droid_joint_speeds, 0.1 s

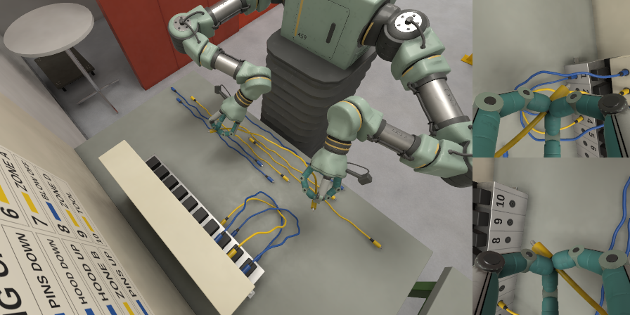R joints 84 16 -105 122 97 -136 2, 485 -83 150, 59 -27 -76, -69 32 -65, 2, tips 0 -6 129, 10 4 133, -9 4 134. L joints 68 60 -70 136 89 -128 -43, 484 327 224, 59 27 -76, 69 32 64, 3, tips 0 7 129, 10 -4 133, -10 -4 133. Torso joints 460. Base. Camera 762 331 839, -31 -36 -88, -71 70 -3

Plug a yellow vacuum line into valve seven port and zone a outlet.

[-0.28, 0.14, 0.30, -0.09, -0.54, 0.20, -0.86, 1.00, 0.000, 0.000, 0.000, 0.000, 0.000, 0.000, 0.000, 0.000, 0.000, 0.00, -0.24, 0.08, -0.15, -0.12, 0.19, -0.47, 1.00, 0.000, 0.000, 0.000, 0.000, 0.000, 0.000, 0.000, 0.000, 0.000, 0.000, 0.000, 0.000, 0.00]
